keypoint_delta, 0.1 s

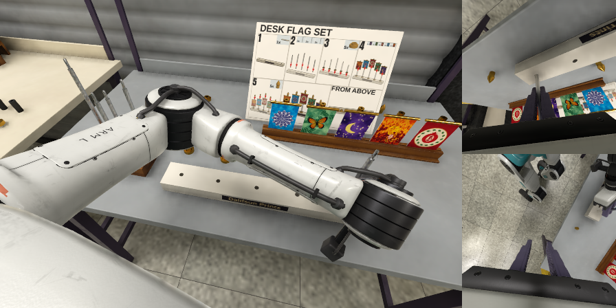R 425 218 -23, 0 100 0, -8 0 100, 38. L 263 406 268, 38 71 60, -85 0 53, 9. Base. Head 25 48. Camera 486, 0 74 67, 100 0 0

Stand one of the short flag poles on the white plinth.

R500500500 L500506499508500495492500505 B500500500 E499500
